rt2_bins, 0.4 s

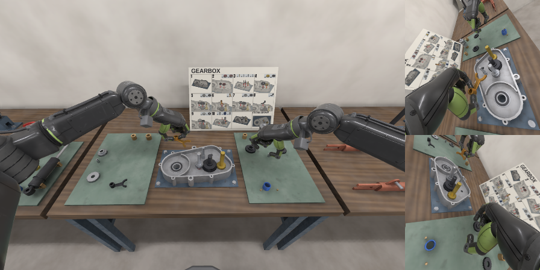R 488 -221 98, 0 0 -100, 64 77 0, 22, tips 16 21 106, 17 73 108, 6 44 74, -10 40 66, -22 39 60. L 529 96 123, -1 3 -100, -39 92 3, 5, tips 18 -33 106, 19 -59 108, 6 -45 62, -11 -43 56, -22 -41 51. Base. Head 0 43. Camera 106 -1 544, 73 0 -68, 0 -100 0

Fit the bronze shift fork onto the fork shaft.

0 128 128 128 128 128 128 197 128 128 128 128 128 128 128 128 128 128 128 128 128 128 128 129 102 129 128 129 76 255 128 128 128 128 128 128 128 128 128 128 128 128 128 128 128 128 128 128 128 128
